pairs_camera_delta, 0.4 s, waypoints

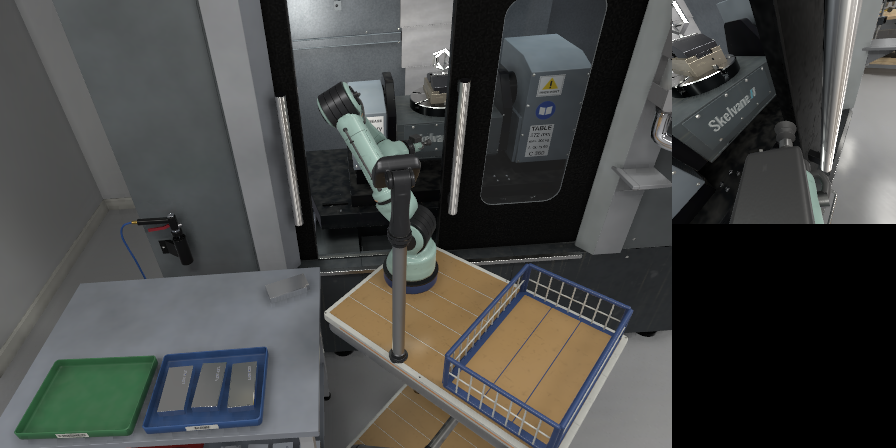R 341 -299 1696, 82 -31 48, 57 42 -70, 40. Camera 1208, -7 -80 -60

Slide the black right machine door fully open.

position x=+52 y=-10 z=-38 rotation rx=+5.3 ry=+10.8 rz=+3.6
